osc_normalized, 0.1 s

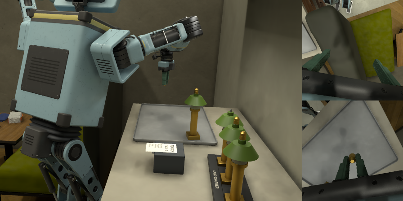R 491 -219 1008, 0 1 -100, 100 9 0, 17. L 354 249 1213, 0 0 -100, 0 100 0, 110. Base. Camera -955 -1035 1382, 81 51 -28, 54 -84 4

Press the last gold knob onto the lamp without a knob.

[-0.034, -0.135, 0.021, 0.002, 0.001, -0.064, 1.00, 0.000, 0.000, 0.000, 0.000, 0.000, 0.000, -1.00, 0.000, 0.000, 0.000]
